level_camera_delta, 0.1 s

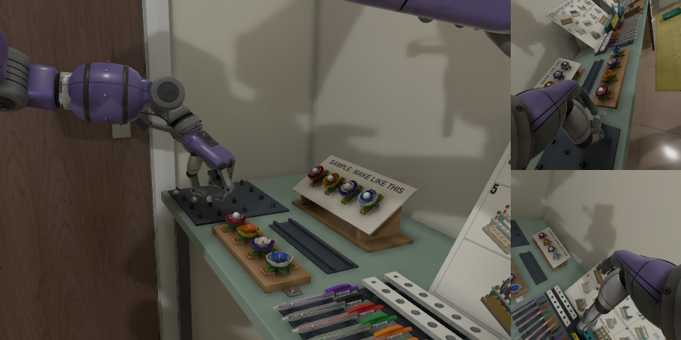R 192 -33 467, 0 100 0, 65 0 76, 96, tips 15 -12 123, 21 106 124, 4 106 125, -13 107 122. L -82 296 827, 0 100 0, -92 0 40, 1, tips 18 -34 107, 19 -56 108, 7 -44 65, -10 -42 58. Base. Camera 339, 0 27 96, 100 -1 0

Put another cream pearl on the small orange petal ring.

R500500500t500500500 L527493462500500500499t501496497i501504498m500500500r500500500 B500500500
